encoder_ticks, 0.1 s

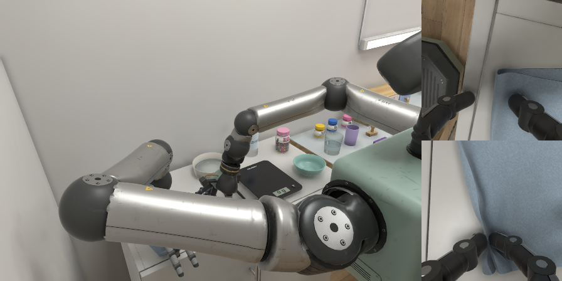R joints 98 -4 -101 81 -59 9 171, 502 197 829, 3 34 -94, 99 12 8, 0, tips 0 -13 145, 23 87 141, 0 4 148, -23 87 141. L joints 126 63 -135 115 -74 11 -36, 444 381 820, -4 -1 -100, 99 13 -4, 33, tips 0 26 145, 23 -101 131, 0 -25 147, -23 -101 131. Torso joints 607. Camera -175 542 1510, 78 -39 -49, -48 -88 -5
3165,2005,898,2970,1375,2150,3989,0,0,-13,145,23,87,141,0,4,148,-23,87,141,3481,2768,515,3352,1205,2171,1639,33,0,26,145,23,-101,131,0,-25,147,-23,-101,131,607

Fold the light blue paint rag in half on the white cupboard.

3165,2005,898,2970,1374,2151,3988,0,0,6,136,23,87,141,0,-25,130,-23,87,141,3483,2775,514,3362,1202,2168,1642,33,0,27,145,23,-103,128,0,-25,147,-23,-103,128,607
